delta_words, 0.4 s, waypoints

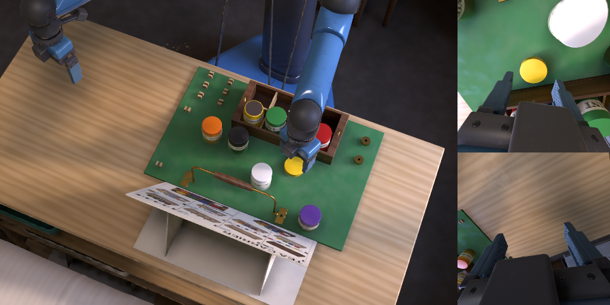R -412 1381 896, 0 100 0, -76 0 65, 94. L 169 1545 723, 0 100 1, -70 0 71, 65. Base. Camera 1614, 0 90 43, 100 0 0

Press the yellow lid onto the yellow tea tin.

R right 0 L down 16 tipaway 0 B500500500
